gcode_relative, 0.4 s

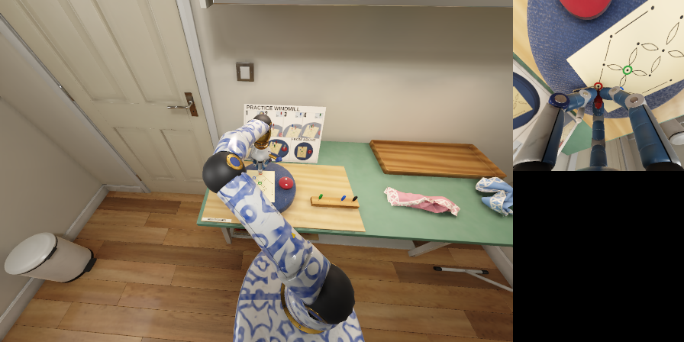R 566 130 900, 0 0 -100, -41 91 0, 8, tips 0 -11 146, 10 5 147, -12 6 146. Base. Head 0 50. Camera 17 151 1541, 64 0 -77, 0 -100 0

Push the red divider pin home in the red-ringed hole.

G91 G1 X0.0 Y0.0 Z-2.3 A0.0 B0.0 C0.0 S0.0
